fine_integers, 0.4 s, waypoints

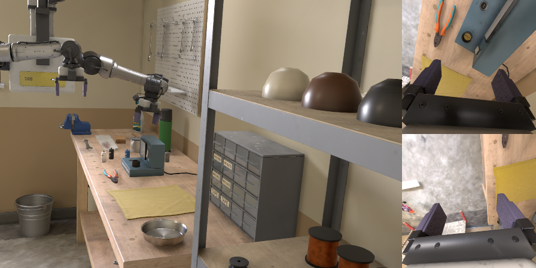R 516 102 412, 0 0 -100, 0 100 0, 94. L 350 462 266, -2 -15 -99, -33 94 -13, 94. Base. Camera 2285 -24 608, -91 36 -19, 36 93 7
51592,10246,41161,-3,31415,-15,9400,34976,46168,26574,5062,-30445,2242,9400,0,0,0

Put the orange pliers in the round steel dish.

51588,10250,41183,-5,31418,1,9400,38375,35580,15519,5572,-30014,2655,9400,0,0,0
